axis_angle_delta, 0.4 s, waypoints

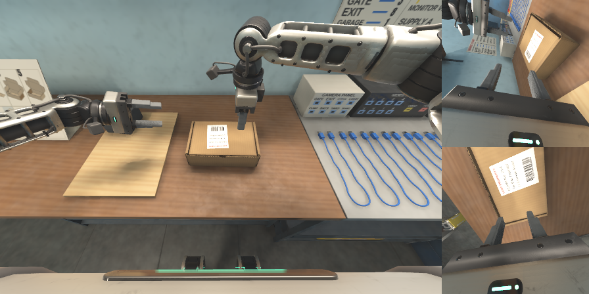R 466 -62 184, 5 0 -100, 100 -7 5, 48. L 475 191 192, 25 -94 -26, -7 25 -97, 57. Base. Head 0 52. Camera 116 0 493, 62 0 -79, 0 -100 0

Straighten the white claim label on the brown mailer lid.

right position: -2.6 -7.2 3.0; rotation: -0.10 -0.92 0.39 2.4; gripper: 6.4
left position: -1.8 2.1 1.3; rotation: 0.42 0.15 0.90 5.8; gripper: 6.8
